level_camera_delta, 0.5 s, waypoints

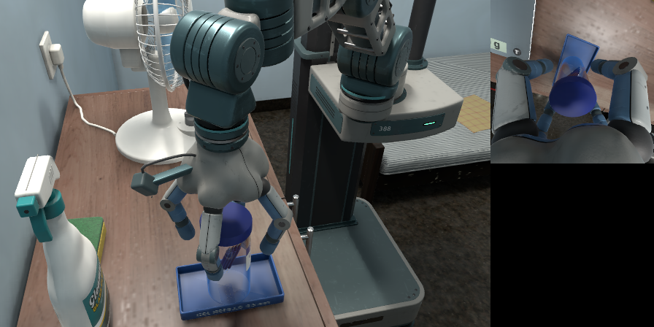R -28 436 411, 0 100 0, 23 0 97, 93, tips 0 -56 157, 55 0 158, 0 56 158, -55 0 158. Camera 552, 0 61 79, 100 1 0

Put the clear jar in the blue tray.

R502451503500500500519t500491500i510500500m500509500r489500500
